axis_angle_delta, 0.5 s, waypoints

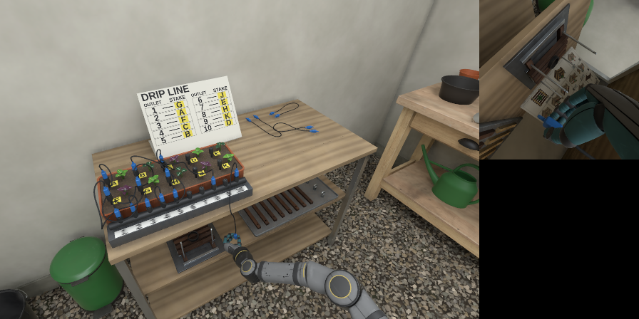R 736 131 614, 76 -57 -31, 57 82 -11, 11, tips 13 27 105, 17 50 106, 4 50 106. Base. Camera 153 366 1544, 71 -31 -63, -40 -92 0

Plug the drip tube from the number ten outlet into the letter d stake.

position: 0.0 0.0 0.0; gripper: 0.0; thumb: 0.2 1.8 -0.7; index: 0.0 -1.1 -0.4; middle: 0.0 -0.5 -0.3
